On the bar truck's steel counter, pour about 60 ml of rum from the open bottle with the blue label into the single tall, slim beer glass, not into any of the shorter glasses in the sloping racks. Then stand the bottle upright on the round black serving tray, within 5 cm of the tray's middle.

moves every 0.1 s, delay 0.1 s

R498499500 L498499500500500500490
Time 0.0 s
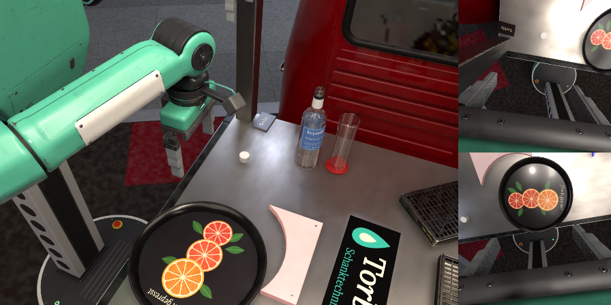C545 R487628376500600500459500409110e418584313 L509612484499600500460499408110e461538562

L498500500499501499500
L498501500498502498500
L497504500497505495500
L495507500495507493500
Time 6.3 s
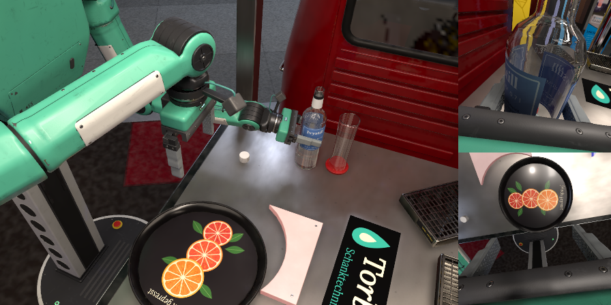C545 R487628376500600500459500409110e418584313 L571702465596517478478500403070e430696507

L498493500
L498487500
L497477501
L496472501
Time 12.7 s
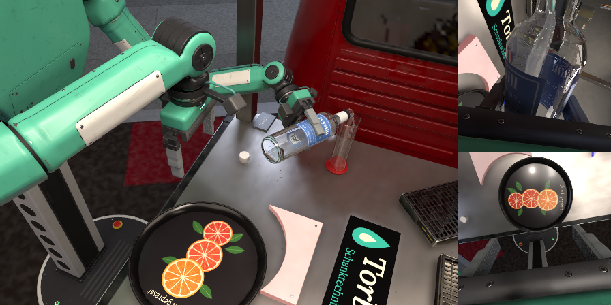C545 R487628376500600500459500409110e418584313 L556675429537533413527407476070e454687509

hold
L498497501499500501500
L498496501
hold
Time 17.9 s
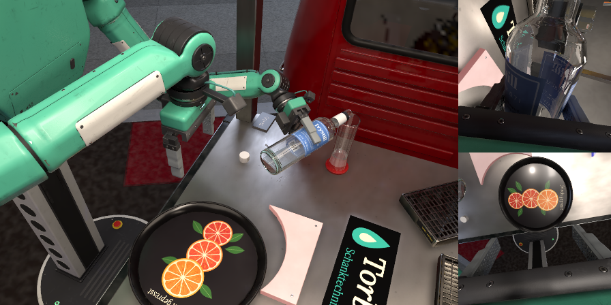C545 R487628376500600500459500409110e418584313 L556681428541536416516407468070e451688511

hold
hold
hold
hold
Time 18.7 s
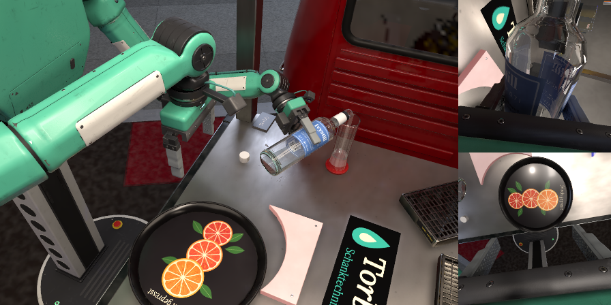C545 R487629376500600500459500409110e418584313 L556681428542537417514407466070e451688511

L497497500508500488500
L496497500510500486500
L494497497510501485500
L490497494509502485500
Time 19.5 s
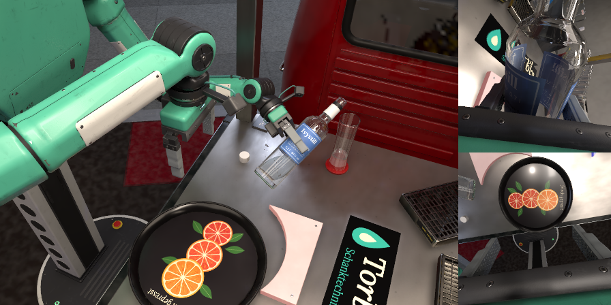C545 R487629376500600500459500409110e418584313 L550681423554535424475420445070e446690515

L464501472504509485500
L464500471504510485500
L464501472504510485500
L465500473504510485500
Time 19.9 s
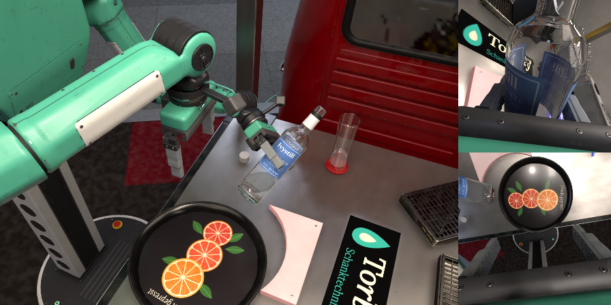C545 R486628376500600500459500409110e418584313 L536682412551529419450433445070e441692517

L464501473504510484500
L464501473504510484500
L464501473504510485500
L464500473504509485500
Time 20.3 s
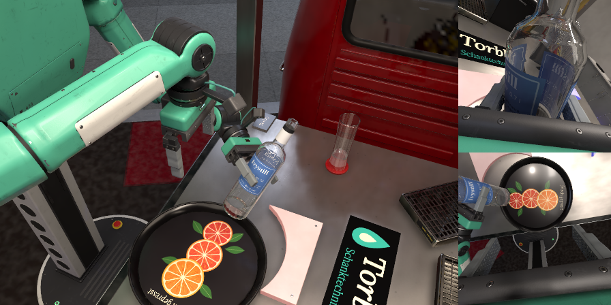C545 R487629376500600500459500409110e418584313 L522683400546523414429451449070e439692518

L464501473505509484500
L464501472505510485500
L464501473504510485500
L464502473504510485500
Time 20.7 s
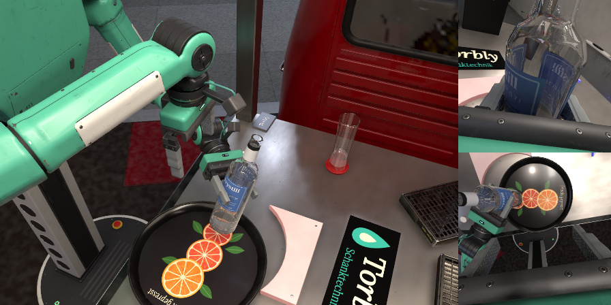C545 R486628376500600500459500409110e418584313 L507684389539519410414473457070e439692517

L466506475504508486500
L468508476504507488500
L472514480503505492500
L475519483502504495500
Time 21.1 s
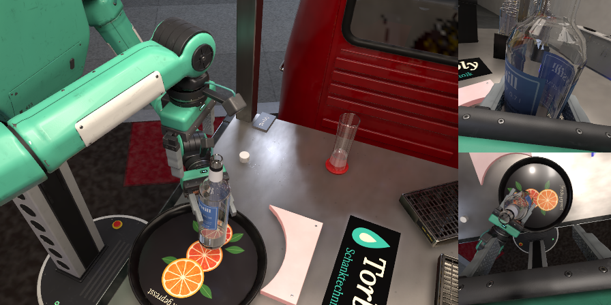C545 R487629375500600500459500409110e418584313 L493687377531517407406494467070e439693514

L481522487
L486522491500501499500
L491518495
L494514498
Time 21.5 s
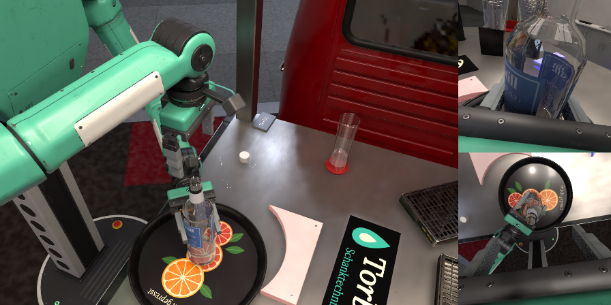C545 R486628375500600500459500409110e418584313 L485696371529517406404499471070e436694510

L497508500
L499504501
hold
L499501502
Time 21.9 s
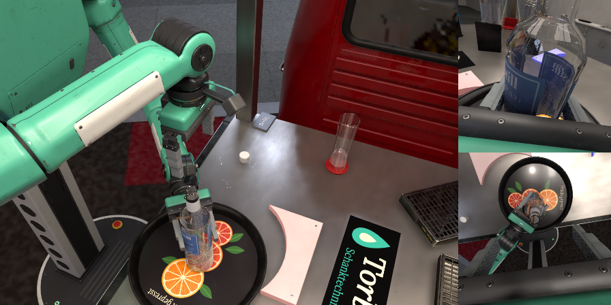C545 R486628375500600500459500409110e418584313 L484701370529517406404500471070e435694510

hold
hold
L499502501501500500530
hold
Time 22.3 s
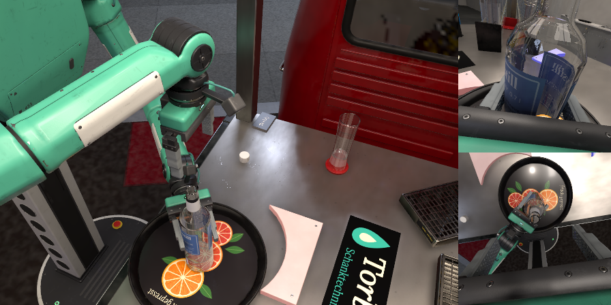C545 R486629375500600500459500409110e418584313 L484701370529517406404500471070e436694510

hold
hold
L498498504
L497497509
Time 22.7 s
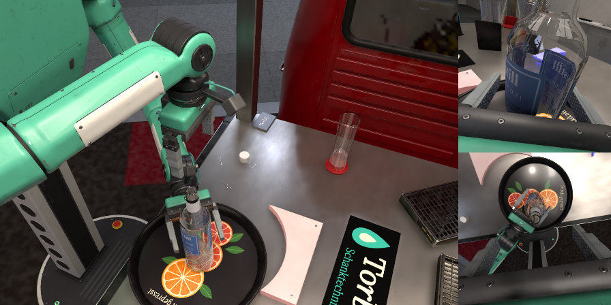C545 R486629375500600500459500409110e418584314 L484701370529518406404500471100e435694509

L494495518
L491492527
L489488534
L488484537
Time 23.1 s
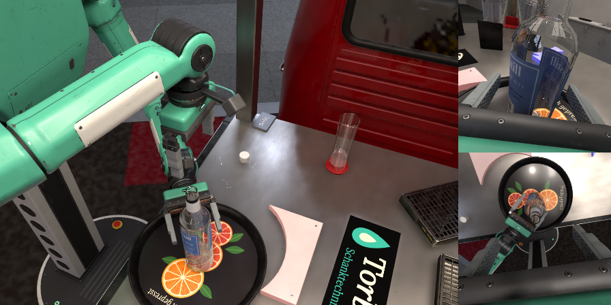C545 R486629375500600500459500409110e418584313 L482700377529518406404500471100e433694516

L488479536
L489474533
L490474527
L493480519
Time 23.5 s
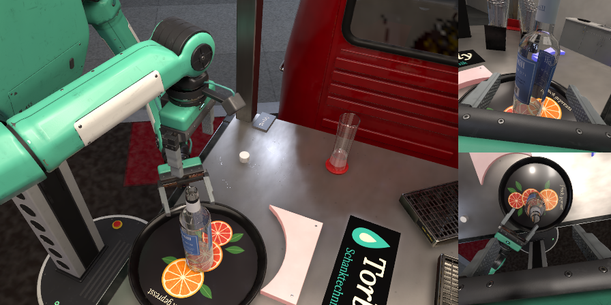C545 R486628376500600500459500409110e418584313 L477692392529518406404500471100e429693530

L496487510
L498494504
hold
hold
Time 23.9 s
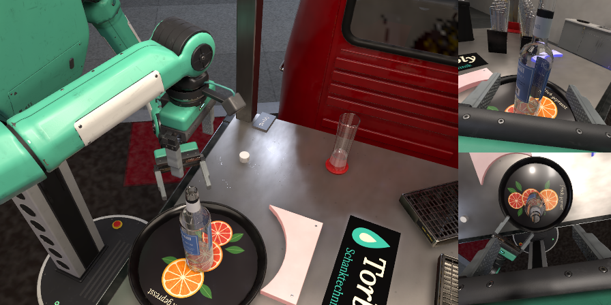C545 R486628376500600500459500409110e418584314 L476686397529518406404500471100e427692535

hold
hold
hold
L500500501
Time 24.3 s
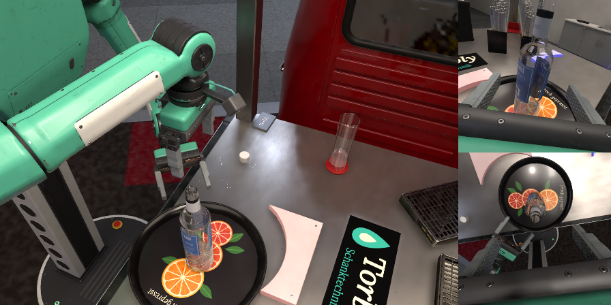C545 R486628376500600500459500409110e418584314 L476686397529518406404500471100e427692535

hold
hold
hold
hold
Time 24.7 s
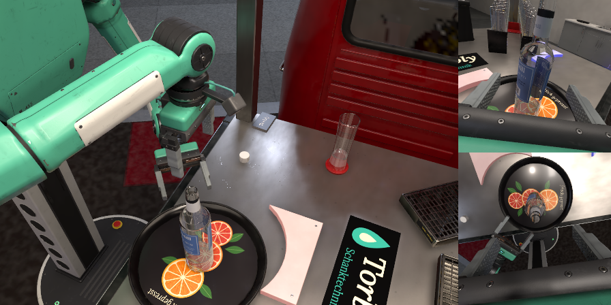C545 R486628376500600500459500409110e418584314 L476686397529518406404500471100e428691535

hold
hold
hold
hold
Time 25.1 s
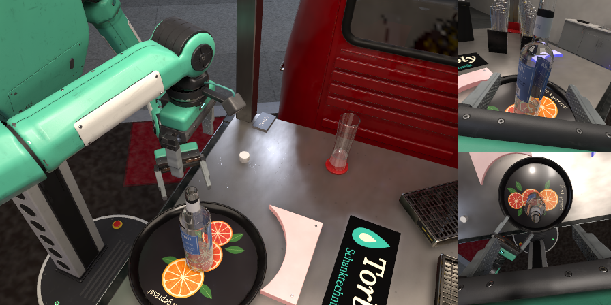C545 R486628376500600500459500409110e418584314 L476686397529518406404500471100e428691535

hold
hold
hold
hold
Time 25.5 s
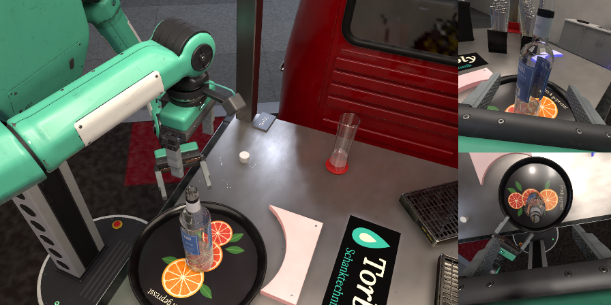C545 R486628376500600500459500409110e418584314 L476686397529518406404500471100e428691535

hold
hold
hold
hold
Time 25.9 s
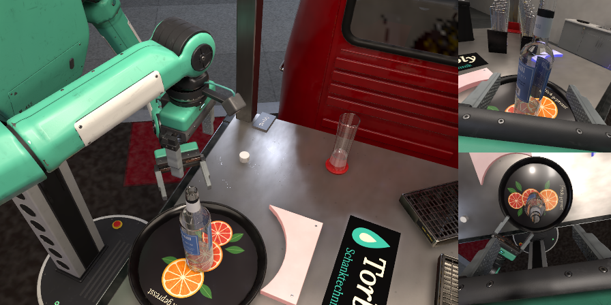C545 R486628376500600500459500409110e418584314 L476686397529518406404500471100e428691535

done
